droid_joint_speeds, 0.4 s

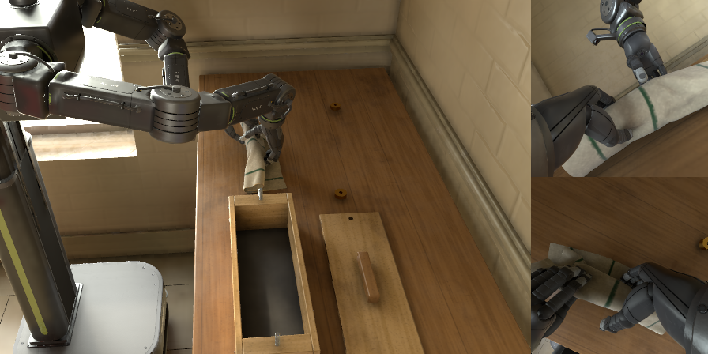R joints 83 19 -100 65 102 -71 58, 538 -33 58, -66 30 -69, 71 -6 -71, 64, tips 13 1 105, 17 77 105, 3 78 106, -11 78 102, -23 78 90. L joints 58 31 -105 107 -35 -75 116, 535 32 42, 69 -20 -69, -71 1 -71, 19, tips 13 -20 104, 18 -52 106, 3 -51 105, -10 -45 102, -24 -48 92. Torso joints 743. Base. Camera 474 -1210 893, 6 78 -62, 100 -8 0

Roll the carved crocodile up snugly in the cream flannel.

[0.10, 0.00, -0.15, -0.08, 0.17, 0.03, -0.12, 0.20, 0.000, 0.000, 0.000, 0.000, 0.000, 0.000, 0.000, 0.000, 0.000, 0.000, 0.000, 0.000, 0.000, 0.004, -0.002, 0.00, 0.00, 0.00, -0.01, -0.01, 0.00, 0.01, 0.95, 0.000, 0.000, 0.000, 0.000, 0.000, 0.000, 0.000, 0.003, 0.000, 0.000, 0.000, 0.000, 0.000, 0.000, 0.000, 0.003, 0.000, 0.000, 0.000]
